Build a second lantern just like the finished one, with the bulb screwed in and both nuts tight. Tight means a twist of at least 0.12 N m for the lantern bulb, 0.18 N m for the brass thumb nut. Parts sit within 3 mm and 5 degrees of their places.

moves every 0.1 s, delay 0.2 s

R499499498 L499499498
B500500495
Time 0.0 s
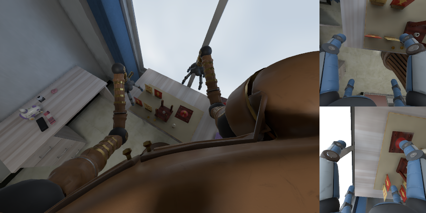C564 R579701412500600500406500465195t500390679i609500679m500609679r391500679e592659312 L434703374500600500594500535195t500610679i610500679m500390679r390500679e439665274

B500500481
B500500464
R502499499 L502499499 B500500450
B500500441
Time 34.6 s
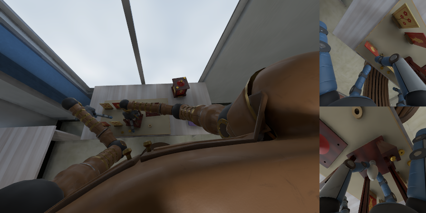C564 R435756338500600499401500486030t500475679i641500662m500524679r356500659e534664315 L360724323500600500496500600024t500522679i645500658m500479679r355500658e439673257

Ri492500506m500491496r508500506
R501499499501503501500i493500505r508500506
R501499500501510501500i494500504r508500505
R501499500500516500500i495500503r508500505
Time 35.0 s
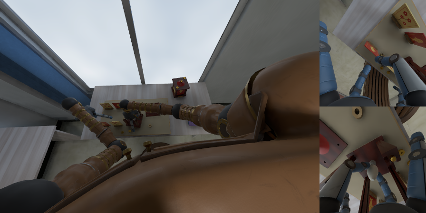C564 R435757338500600500401500488029t500475679i633500669m500524679r365500667e534665314 L360724323500600500496500600024t500522679i645500658m500479679r355500658e439673257

R500499499500521500500i496500503r508500505
R500500499500524500500i496500502m498491496r508500505
R501500499500524500500r509500505
R501500499500522500500i499500500r506500503
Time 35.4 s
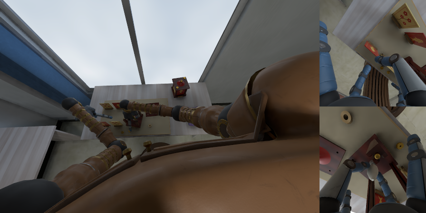C564 R434757338500600500401500513029t500475679i628500672m501524679r374500672e534666312 L360724323500600500496500600024t500522679i645500658m500479679r355500658e439673257

R501500499500520500500i497500501
R501500499500514501500i495500502r503500501
R501500499501506501500
Ri494500503r503500501
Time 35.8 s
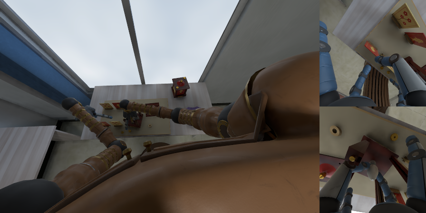C564 R435757339500600500410500544029t500475679i624500673m500524679r381500676e533667308 L360724324500600500496500600024t500522679i645500658m500479679r355500658e439673257

R501500499500500500500
hold
hold
Rt500504499m500495498
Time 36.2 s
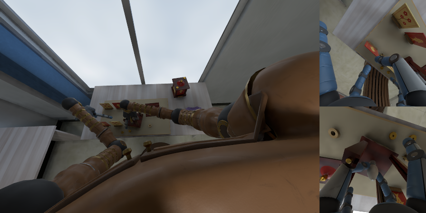C564 R435757339499600500412499547029t500475679i617500676m500524679r384500677e533668307 L360724324500600500496500600024t500522679i645500658m500479679r355500658e439673257

Rt500501500i501500500m500499500
Rt500499500m500501500
Rt500498500m500502500
Rt500498499m500502499
Rt500497500m500503500
Rt500497500m500504500
Rt500498500i513500492r485500492
Ri520500487r483500491
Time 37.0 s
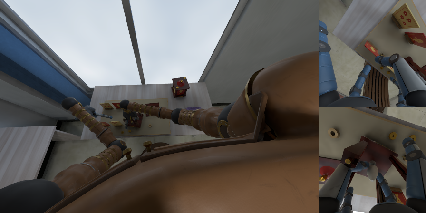C564 R435757338499600500412499547036t500472679i618500677m500527679r384500677e533668307 L360724324500600500496500600024t500522679i645500658m500479679r355500658e439673257

Ri520500487r483500490
R501499500500495500500i515500489r484500489e499496508
R501498500500485500500i510500492r486500490
R501498500500477500500i507500494
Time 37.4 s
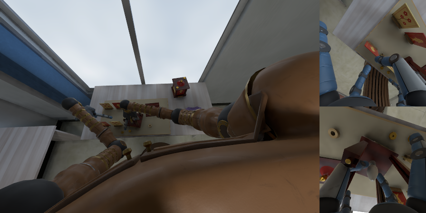C564 R435757338499600500412499547040t500470679i634500666m500530679r369500669e533668307 L360724324500600500496500600024t500522679i645500658m500479679r355500658e439673257

R501499500500471500500r495500496
R502499500500470500500r498500498
R502499499500473500500
R501499499500480500500
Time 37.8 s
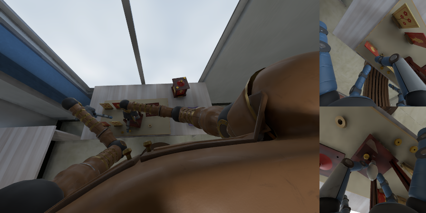C564 R434757339500600500400500510040t500470679i645500658m500530679r356500659e534666312 L360724323500600500496500600024t500522679i645500658m500479679r355500658e439673257

R501499499500490500500
hold
hold
Rt500503500m500497500
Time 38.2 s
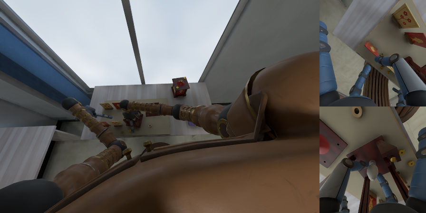C564 R435757338500600500401500485040t500470679i645500658m500530679r354500658e534665314 L360724323500600500496500600024t500522679i645500658m500479679r355500658e439673257

Rt500506500m500495500
Rm500495500
Rt500506500m500494500
Rt500500499m500494499
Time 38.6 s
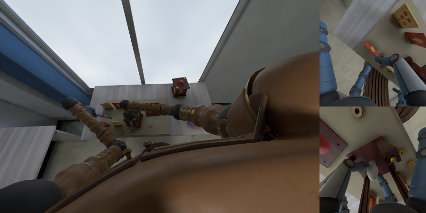C564 R435757338500600500401500485032t500474680i645500658m500526679r354500657e534665314 L360724323500600500496500600024t500522679i645500658m500479679r355500658e439673257

Rt500503498m500497498
Rt500507497i497500503m500493496r504500503
Rt500509496i494500505m500491495r507500506
Ri492500506r508500506
Ri492500506r508500506
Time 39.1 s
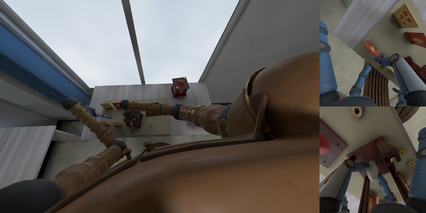C564 R435757338500600500401500485030t500475679i645500658m500524679r355500658e534665314 L360724323500600500496500600024t500522679i645500658m500479679r355500658e439673257

R500499499500501500500i492500506r508500506
R500499499500506500500i492500505r508500505
R501499500500513501500i492500505r508500505e499500499
R501499499500519501500i492500505r508500505
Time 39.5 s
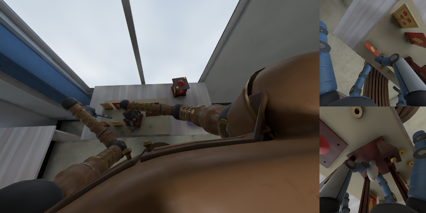C564 R434757338500600500401500487029t500475679i634500666m500524679r366500666e534665314 L360724323500600500496500600024t500522679i645500658m500479679r355500658e439673257

R501500499500523500500i492500505r508500505
R501499499500525500500i492500504r508500505
R501499499500524500500i492500504r509500504
R501499499500521500500i493500504r507500504
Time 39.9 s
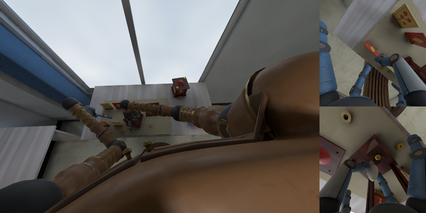C564 R435757338500600500401500513029t500475679i626500671m500524679r374500672e534666312 L360724323500600500496500600024t500522679i645500658m500479679r355500658e439673257

R501499499500517500500
R501499499500510500500
hold
hold
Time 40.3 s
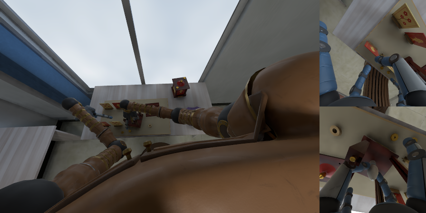C564 R435757338500600500410500544029t500476679i618500676m500524679r382500676e533668308 L360724323500600500496500600024t500522679i645500658m500479679r355500658e439673257

R500499499501500501500t500506498i499500500m500493497
Rt500502499m500497499
R501499499500500500500t500499500i501500500m500501500
Ri501500500m500501500
